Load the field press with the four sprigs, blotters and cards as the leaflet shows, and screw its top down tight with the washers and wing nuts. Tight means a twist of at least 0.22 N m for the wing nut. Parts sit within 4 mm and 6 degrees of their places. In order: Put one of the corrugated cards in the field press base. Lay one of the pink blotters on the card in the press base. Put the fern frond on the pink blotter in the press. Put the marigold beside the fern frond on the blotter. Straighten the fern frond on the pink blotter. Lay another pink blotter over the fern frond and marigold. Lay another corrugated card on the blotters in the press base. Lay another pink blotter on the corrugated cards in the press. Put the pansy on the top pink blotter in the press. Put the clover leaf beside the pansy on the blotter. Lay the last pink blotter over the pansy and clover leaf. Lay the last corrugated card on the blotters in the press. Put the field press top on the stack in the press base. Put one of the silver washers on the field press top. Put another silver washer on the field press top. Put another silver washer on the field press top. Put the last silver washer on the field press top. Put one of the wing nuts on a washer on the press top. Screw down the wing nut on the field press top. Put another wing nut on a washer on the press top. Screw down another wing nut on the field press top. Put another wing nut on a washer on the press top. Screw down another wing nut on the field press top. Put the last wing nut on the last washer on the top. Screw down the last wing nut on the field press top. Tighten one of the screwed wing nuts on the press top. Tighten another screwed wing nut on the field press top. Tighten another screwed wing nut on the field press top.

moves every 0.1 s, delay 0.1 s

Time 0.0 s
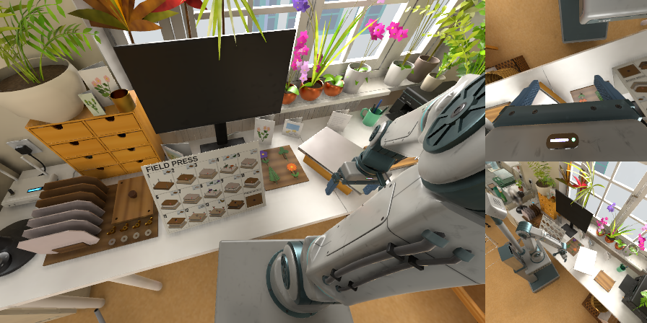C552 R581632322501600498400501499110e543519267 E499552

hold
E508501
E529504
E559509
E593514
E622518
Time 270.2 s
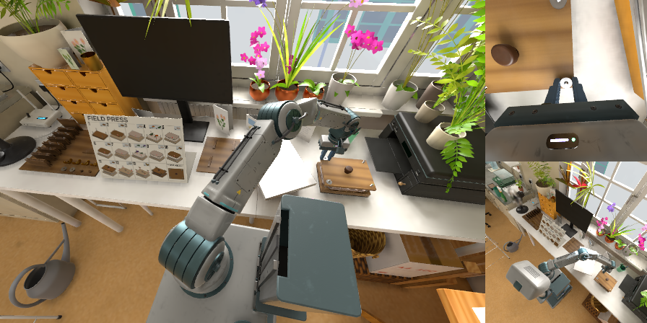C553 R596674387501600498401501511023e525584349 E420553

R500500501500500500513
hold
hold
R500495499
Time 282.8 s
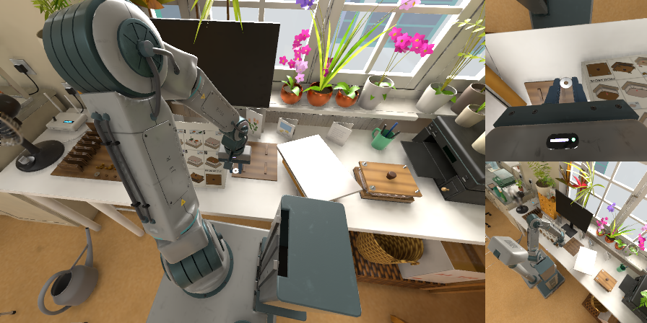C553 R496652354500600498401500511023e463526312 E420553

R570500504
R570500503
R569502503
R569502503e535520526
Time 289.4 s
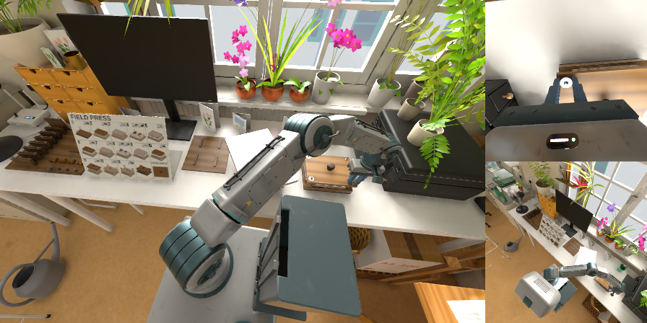C553 R618675355501600498401501510023e540583335 E420553

R500500501500500500515
R500500501500500500513
hold
R500499499
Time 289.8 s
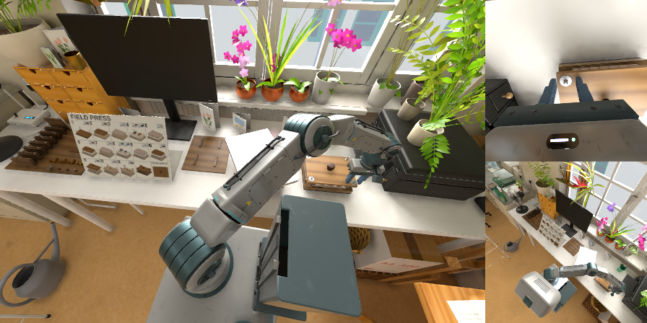C553 R618675356501600498401501510038e540583335 E420553

R500494499
R500486499
R500476500
R500467500
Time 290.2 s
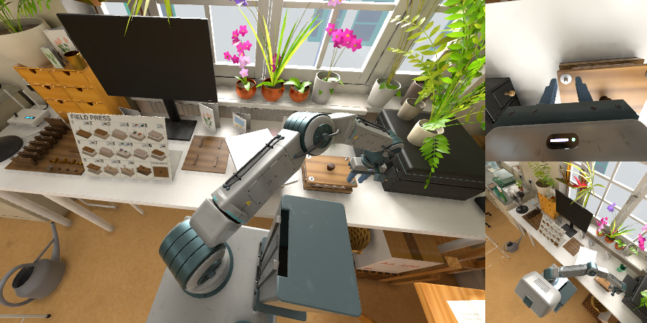C553 R618671355501600498401501510036e540582335 E420553

R500466501
R499472500
R499483500
R500492500
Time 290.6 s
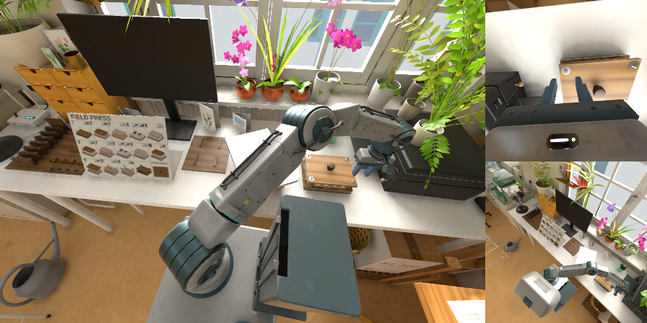C553 R618659355501600498401501510036e538575333 E420553

hold
hold
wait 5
R499501499
hold
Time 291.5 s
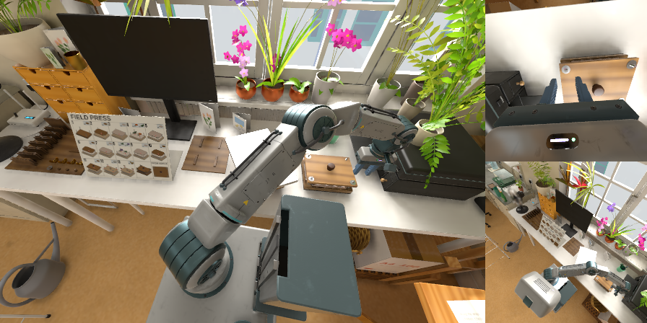C553 R618658356501600498401501510036e537575333 E420553

hold
hold
B503500500
B511500500
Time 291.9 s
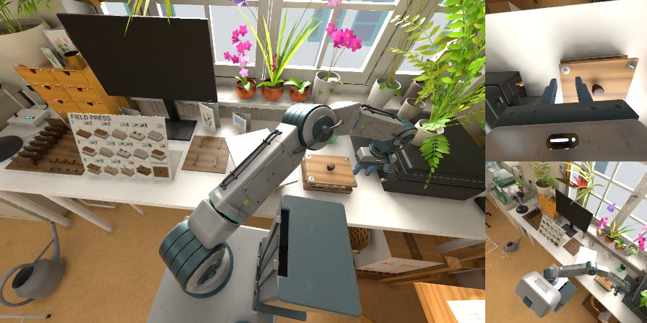C553 R618658355500600498401501510036e537574333 E420553

B523500500
B535500500
B546500499
B555500499
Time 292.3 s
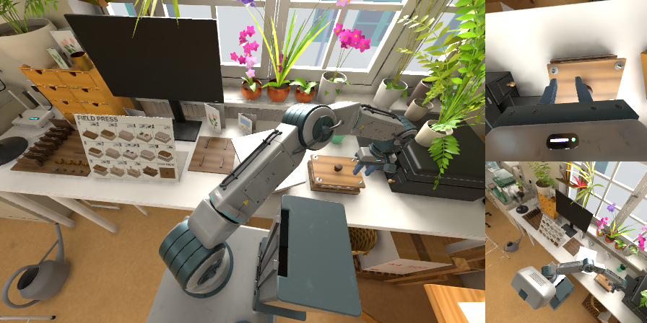C553 R618658355500600498401501510036e539575333 E420553

B562500499
B567500499
B568500499
R500499500 B568500499
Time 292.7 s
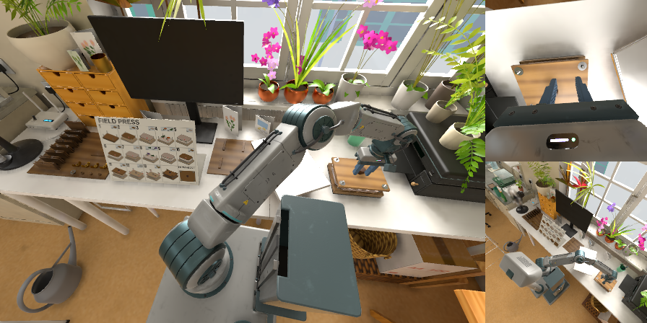C553 R618658355501600498401501510036e541574333 E420553

B564500499
B559500499
B552500500
B543500500
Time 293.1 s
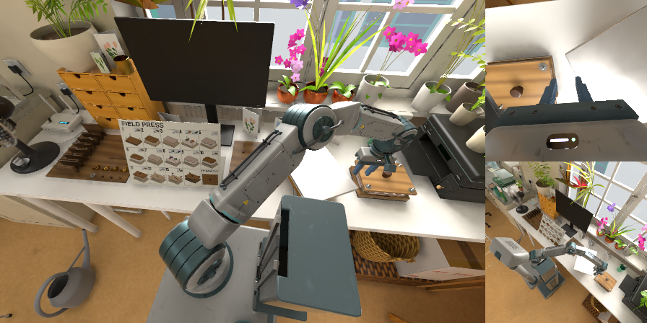C553 R618658355501600498401501510036e538574333 E420553

B531500500
B518500499
hold
hold
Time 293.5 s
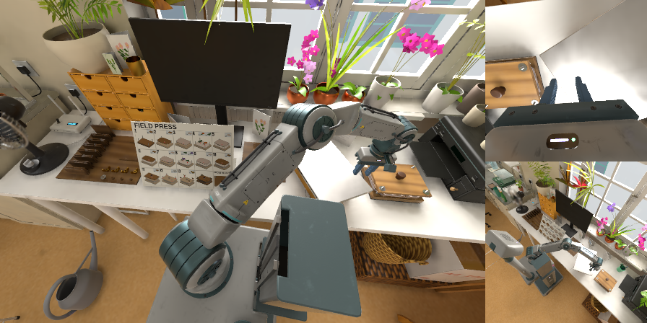C553 R618658355501600498401501510036e538574333 E420553

hold
hold
hold
hold
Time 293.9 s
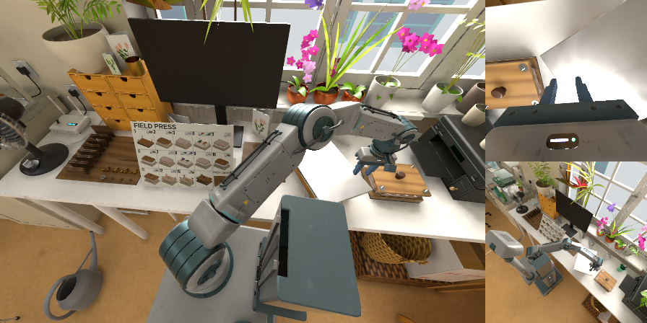C553 R618658355501600498401501510036e537574333 E420553

R487499502
R471497504
R451496505
R438497504
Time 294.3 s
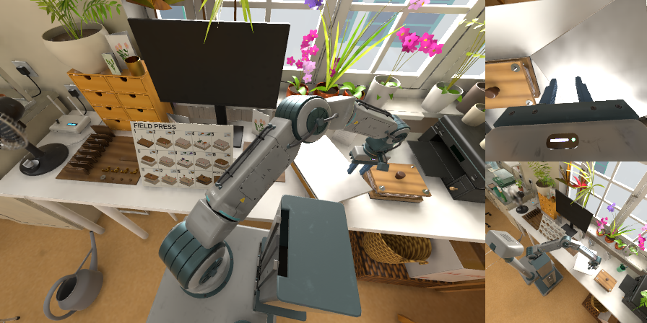C553 R610657356501600498401501510036e533570334 E420553

R430496503
R429494503
R429495502
R430496502e452470496
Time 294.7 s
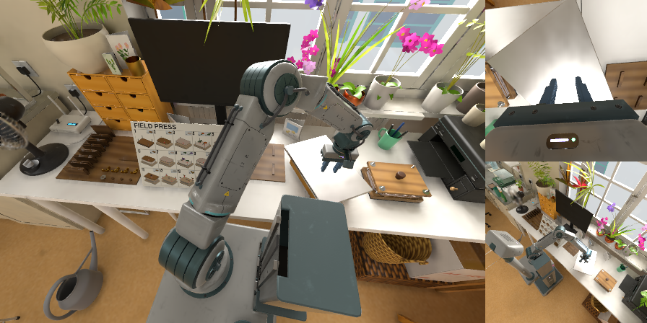C553 R582656358501600498401501510036e514553336 E420553

R430498501
R430499500
R429500498
R429500497
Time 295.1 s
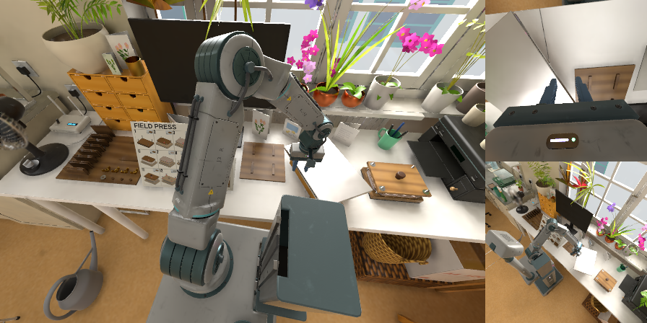C553 R553655358501600498401501510036e494541333 E420553

R429500497
R430501496
R429501494
R429501493
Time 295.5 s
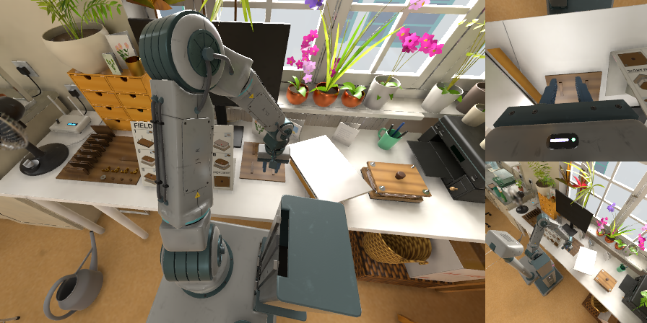C553 R523655356501600498401501510036e478532324 E420553

R430500493500499501500
R430499493
R430500492
R429501492
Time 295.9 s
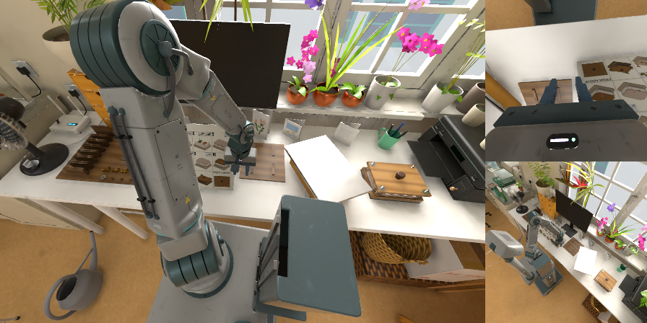C553 R494655353501600498400501509036e465527314 E420553

R430502492
R431502492e472499482
R430503493e470501485
R429503495e470503487
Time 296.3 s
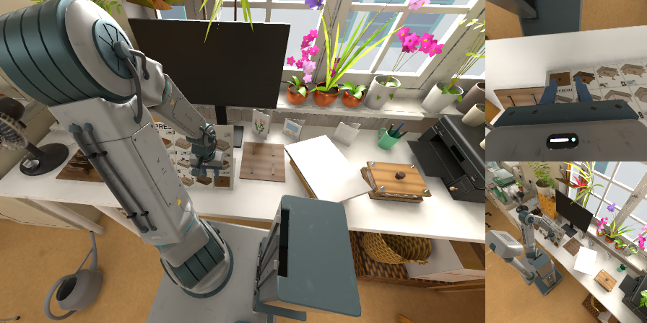C553 R465656350501600498400501509036e454525305 E420553

R429504498e470506490
R430505499e468509493
R430507500e466512496
R430509502
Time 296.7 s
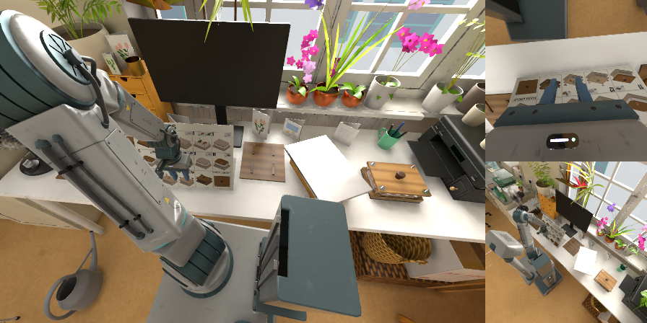C553 R432659349501600498400501509036e437529300 E420553

R430511503
R429512505
R430513508
R432513511
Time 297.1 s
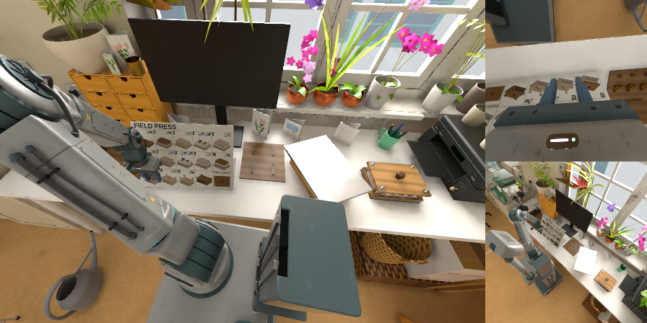C553 R407663350501600498400501509036e425535299 E420553

R434514513500499500500
R434516514
R436517516
R437518518
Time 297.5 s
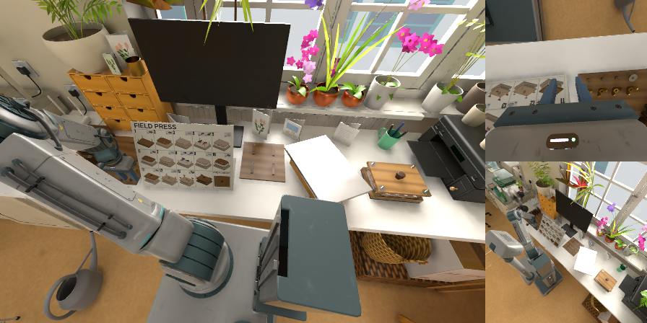C553 R376670356502600498400502509036e405551301 E420553

R437518519
R436518520
R437518522
R440517523
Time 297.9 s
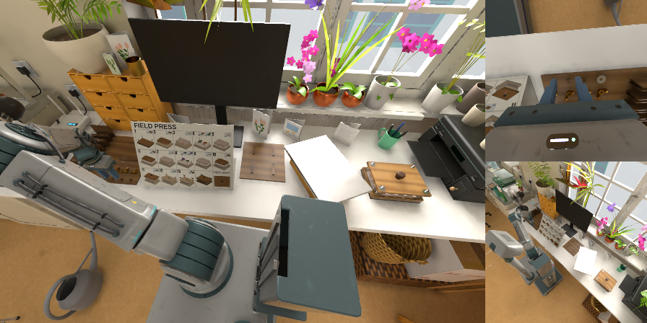C553 R353676362502600498400502509036e396565304 E420553

R452515519
R466511513
R483506508
hold
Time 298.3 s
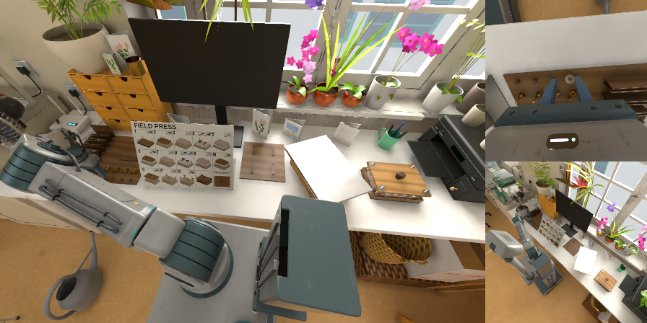C553 R335682368502600498400502509036e389585311 E420553

hold
R500499500
hold
hold
hold
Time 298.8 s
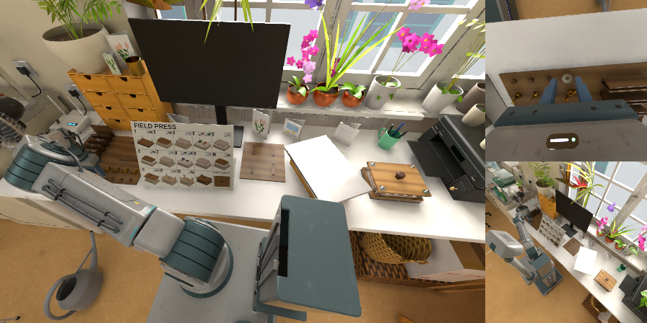C553 R334682369501600498400501509036e389587312 E420553

hold
hold
R501500501
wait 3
R499508502
R498517503
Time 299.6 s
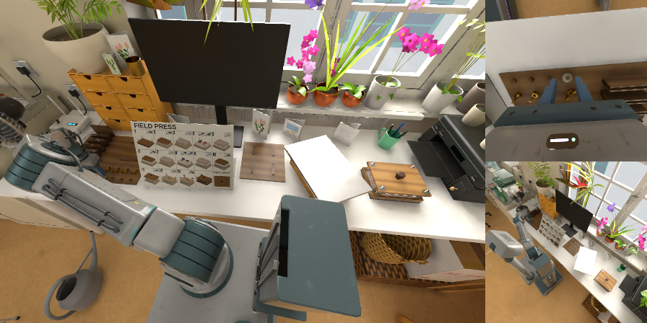C553 R335682369501600498400501509036e389587312 E420553

R499520503
R500515501
R501508500
hold
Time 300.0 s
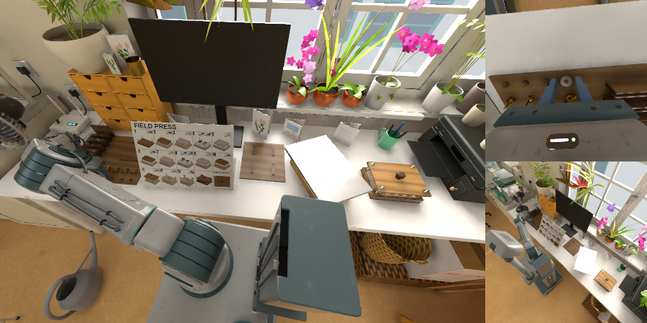C553 R334689370501600498400501509036e388592314 E420553

R500500500
R500499500500500501464
hold
R500500500500500500500
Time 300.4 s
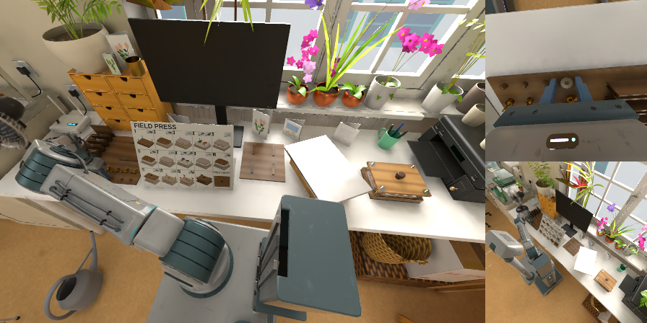C553 R334689370500600498400500509023e389592314 E420553

hold
hold
hold
R505488498
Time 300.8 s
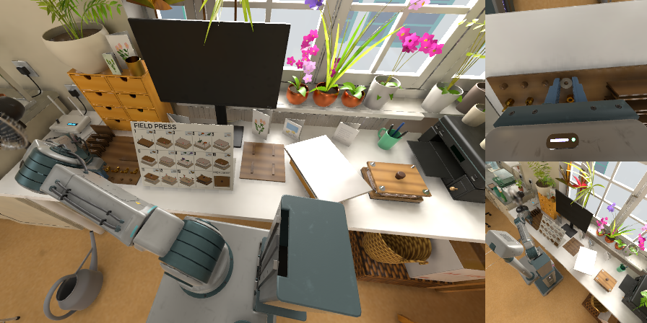C553 R334690370501600498400501509023e388592314 E420553

R514477496e503473489
R534472490
R552476484
R561477479
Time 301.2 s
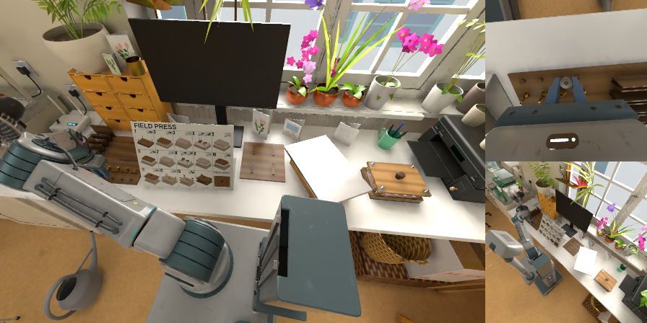C553 R344681367500600498400500509023e390582310 E420553

R564476478
R564476479
R566477481
R568478483
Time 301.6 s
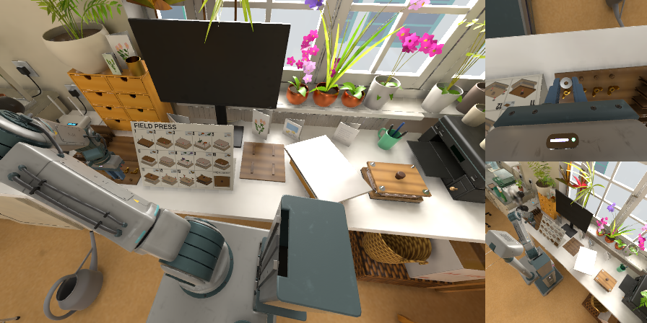C553 R369672359500600498400500509023e401558303 E420553

R569480485
R569481489
R568483492499501499500e537471495
R568485495e536475498
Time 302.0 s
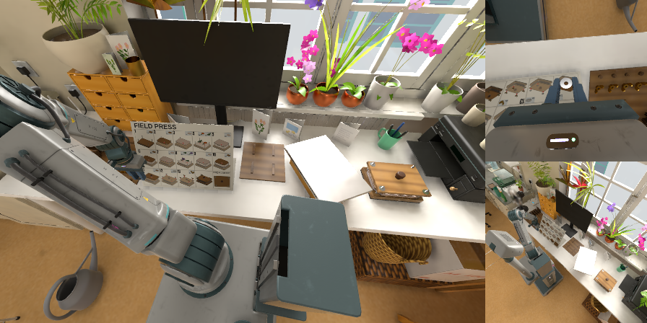C553 R397663353500600498400500509023e417541300 E420553

R568488497e536478501
R570489501e537481504
R571491502e536484506
R572494505e534488509
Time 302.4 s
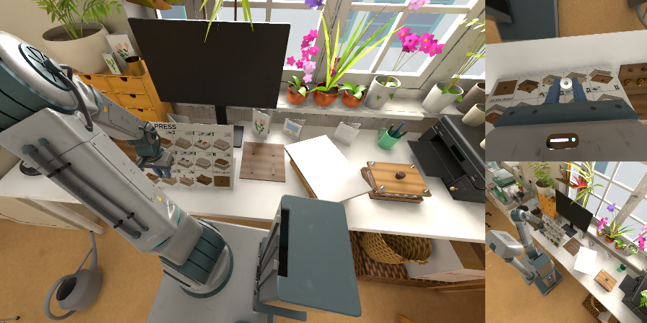C553 R426658352500600498400500509023e432531301 E420553

R571495506e531491511
R571494507
R571492506
R571493506
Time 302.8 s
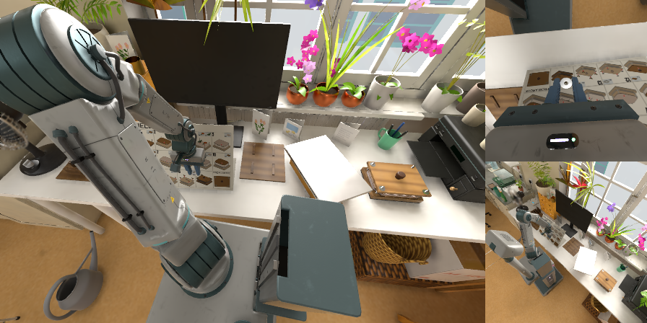C553 R455656354500600497400500509023e446527305 E420553

R570495506500501499500
R570497508
R570497510
R570498512
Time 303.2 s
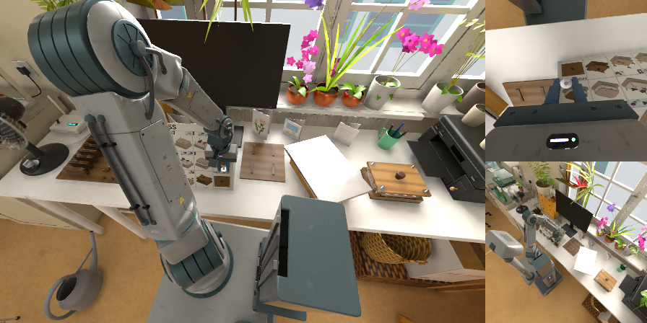C553 R484654357500600497401501510023e458526310 E420553

R569498514
R569500514
R569500514
R569500514501501500500
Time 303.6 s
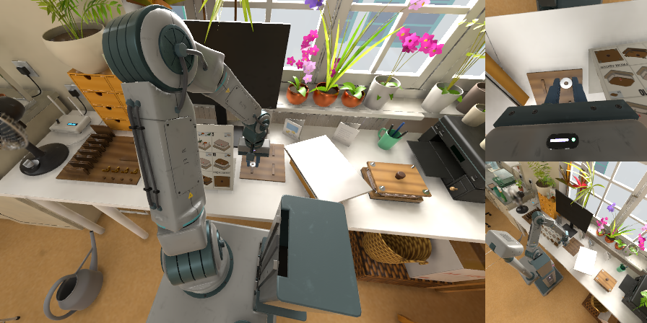C553 R513653363501600497401501510023e469530321 E420553

R569499516
R570499518e533524529
R569500521e535528529
R567503523
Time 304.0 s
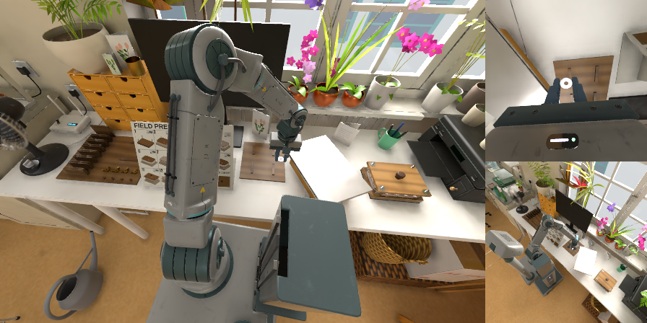C553 R542653370500600498401500511023e483539333 E420553

R566505524
R565506524
R564507524
R563507525
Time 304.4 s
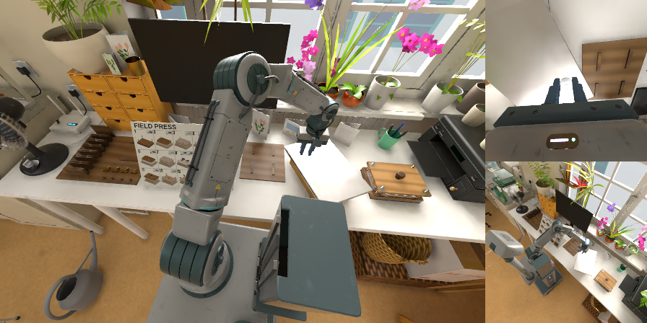C553 R569655379500600497401500511023e500553343 E420553

R560506525
R548505521
R533504515
R516502509
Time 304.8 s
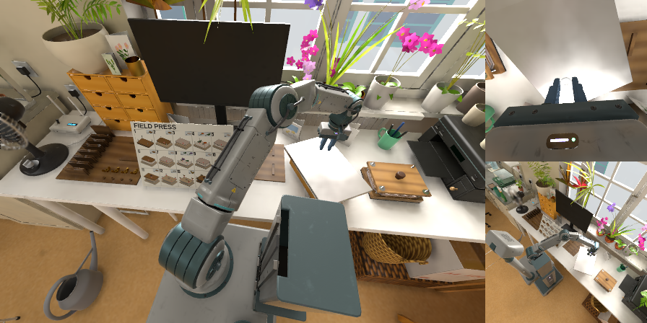C553 R591658388500600497401500511023e518572347 E420553

R505500504
hold
hold
hold
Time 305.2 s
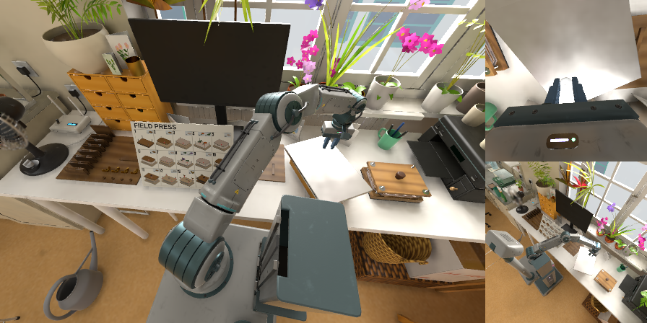C553 R594658390500600498401501511023e522576347 E420553

hold
B495500500
B486500500
B476500501
B466500501
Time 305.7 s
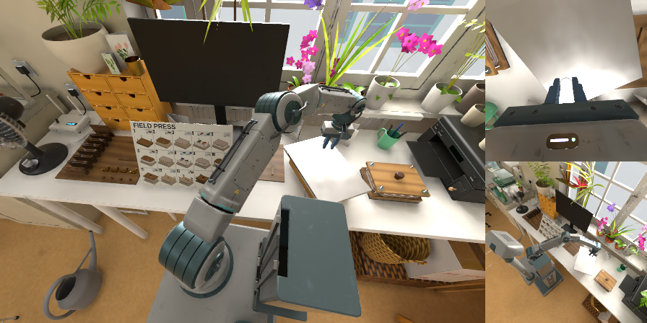C553 R595658390501600498401501511023e523576347 E420553

B457500501
B449500502
B442500502
B436500503
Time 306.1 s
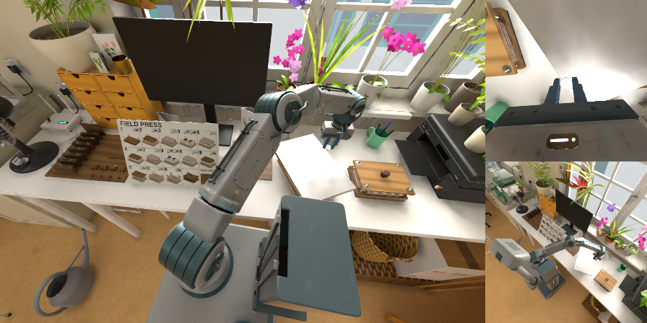C553 R594658390501600498401501511023e523576347 E420553

B432500503
B430500503
B428500503
B428500503
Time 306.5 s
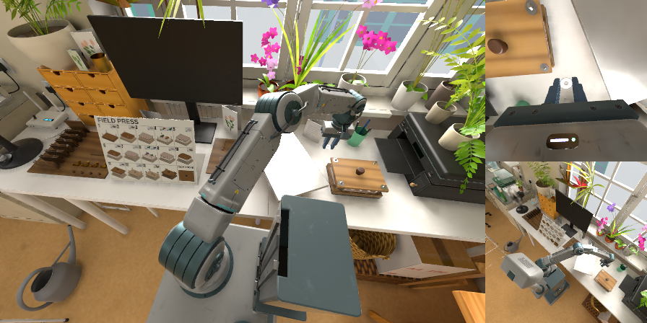C553 R594658390500600498401501511023e522576347 E420553

B430500503
B433500503
B438500503
B443500503
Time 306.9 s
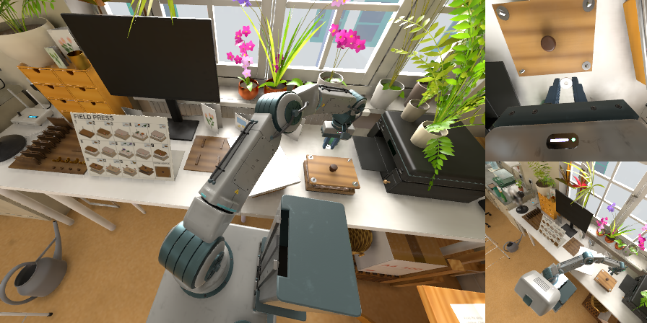C553 R594658390500600498401501511023e522576347 E420553

B451500502
B459500502
B468500501
B477500500
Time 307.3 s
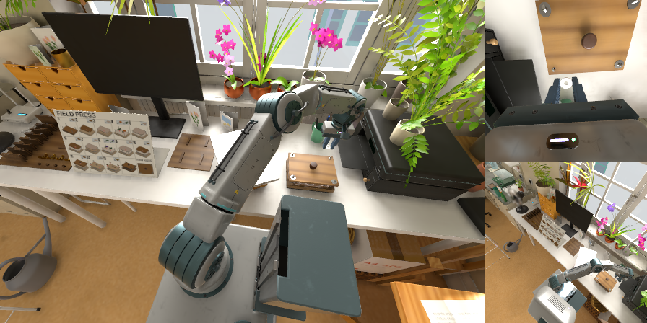C553 R594658390500600498401500511023e524576347 E420553

B488500500
hold
hold
hold
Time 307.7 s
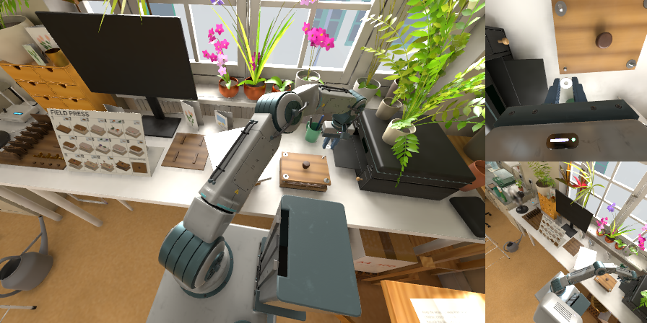C553 R594658390500600498401500511023e522576347 E420553

hold
R501509498
R502518497500501500500
R502524496
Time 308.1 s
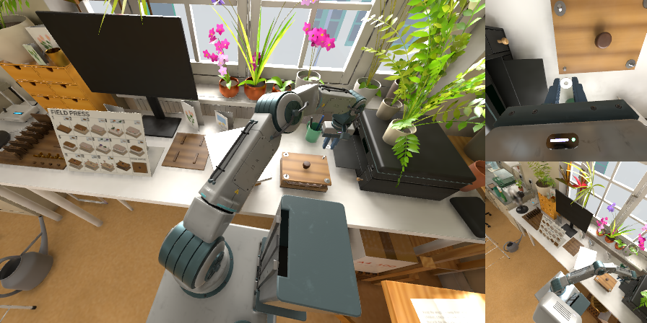C553 R595660390500600498401501511023e523578348 E420553

R502522497500501500500
R500519498
R500516499
R500509500
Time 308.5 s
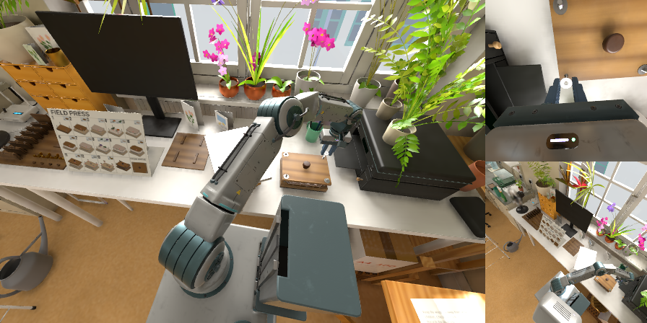C553 R595668389500600498401500512023e524581348 E420553

R499503500
hold
R499499501
hold
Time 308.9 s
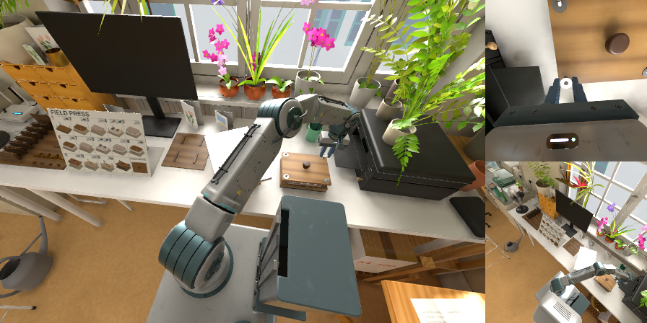C553 R595671389500600498401501512023e524581348 E420553

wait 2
R500500500
R499502501
R499505501
R499508501
